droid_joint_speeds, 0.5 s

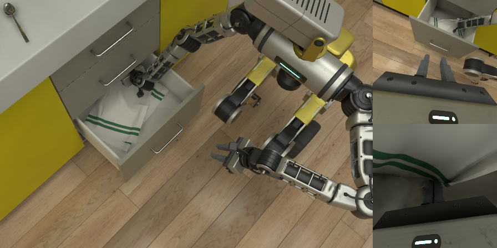R joints 12 38 -37 37 -11 -59 -50, 270 -644 194, -9 -83 -54, 99 -11 1, 2. L joints 82 42 -92 118 84 -41 -3, 398 -12 560, 14 -70 -70, -98 -20 0, 28. Torso joints 7. Camera 829 137 1765, -33 -22 -92, -68 73 6

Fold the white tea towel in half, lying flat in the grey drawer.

[0.10, -0.05, -0.08, -0.28, -0.16, 0.14, 0.10, 0.97, 0.00, 0.00, 0.00, 0.00, 0.00, 0.00, 0.00, 0.75, 0.000]
